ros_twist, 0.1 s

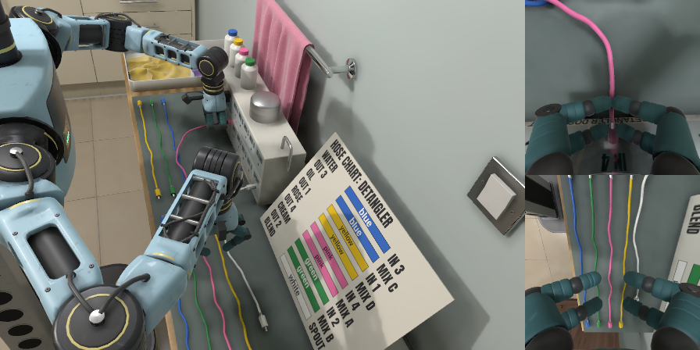R 363 -262 907, 0 0 -100, 100 0 0, 24, tips 19 -20 109, 19 20 109, -19 20 109, -19 -20 109. L 497 226 823, 4 0 -100, 9 100 0, 0, tips 19 6 110, 19 -8 110, -19 -12 108, -19 12 108. Base. Camera 224 -723 1590, 31 65 -69, 93 -34 10

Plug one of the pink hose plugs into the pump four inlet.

right_twist: {linear: {x: 0.000, y: 0.000, z: 0.000}, angular: {x: 0.00, y: 0.00, z: 0.00}}
right_gripper: {position: 0.024}
right_thumb: {thumb_x: 0.000, thumb_y: 0.000, thumb_z: 0.000}
right_index: {index_x: 0.000, index_y: 0.000, index_z: 0.000}
right_middle: {middle_x: 0.000, middle_y: 0.000, middle_z: 0.000}
right_ring: {ring_x: 0.000, ring_y: 0.000, ring_z: 0.000}
left_twist: {linear: {x: 0.003, y: 0.002, z: 0.001}, angular: {x: 0.00, y: 0.00, z: 0.00}}
left_gripper: {position: 0.016}
left_thumb: {thumb_x: 0.000, thumb_y: 0.049, thumb_z: 0.004}
left_index: {index_x: 0.000, index_y: -0.048, index_z: 0.004}
left_middle: {middle_x: 0.000, middle_y: -0.033, middle_z: 0.006}
left_ring: {ring_x: 0.000, ring_y: 0.027, ring_z: 0.005}
cmd_vel: {linear: {x: 0.000, y: 0.000}, angular: {z: 0.00}}
